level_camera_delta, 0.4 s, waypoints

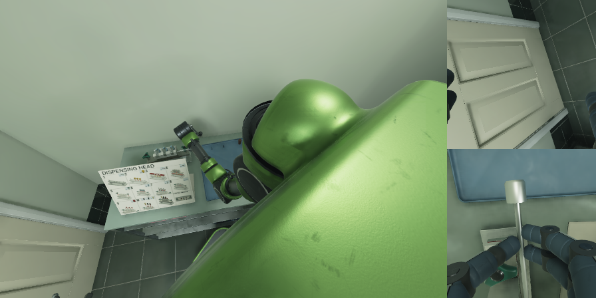R -197 774 551, 6 100 -4, 26 -5 -97, 1, tips 0 -10 144, 12 8 146, -12 8 145. L -570 809 -163, -65 71 28, 65 71 -27, 126, tips 0 75 145, 12 -74 147, -12 -74 147. Base. Head -52 55. Camera 919, 0 82 57, 100 0 0

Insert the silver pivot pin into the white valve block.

R498498501500499500499t500509496i500490496m500490496 L500500500 B500500500 E500500
